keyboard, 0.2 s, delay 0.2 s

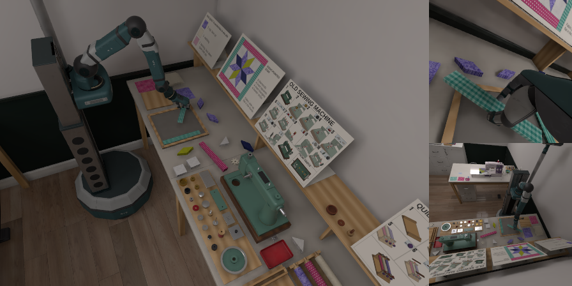R -117 1181 1313, 2 98 19, 100 0 -9, 16, tips 16 24 125, 15 66 126, 7 43 69. Base. Camera 1247, 5 75 66, 100 -7 0

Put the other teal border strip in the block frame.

> a1 f20 s13 e2 x15
